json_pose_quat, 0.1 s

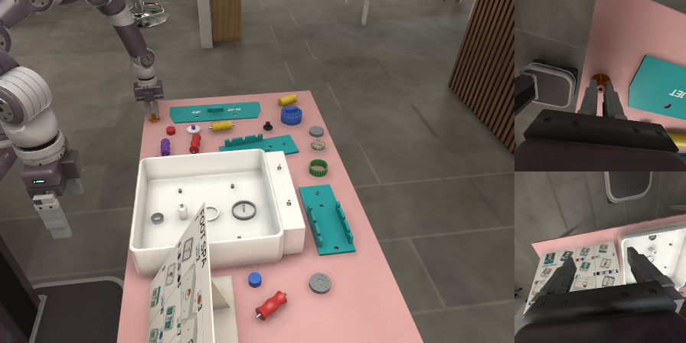R 324 -304 1114, 1 0 -100, 0 100 0, 94. L 380 465 804, 0 0 -100, 100 9 0, 15. Base. Camera 583 -845 1637, 10 75 -66, 99 -13 0
{"right": {"position": [0.324, -0.304, 1.114], "rotation": [0.003, -0.001, 1.000, -0.002], "gripper": 0.094}, "left": {"position": [0.380, 0.465, 0.804], "rotation": [0.000, 0.676, 0.737, 0.001], "gripper": 0.015}, "base": [0.000, 0.000, 0.000]}

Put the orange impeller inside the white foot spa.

{"right": {"position": [0.325, -0.304, 1.114]}, "left": {"position": [0.381, 0.465, 0.810], "gripper": 0.013}}
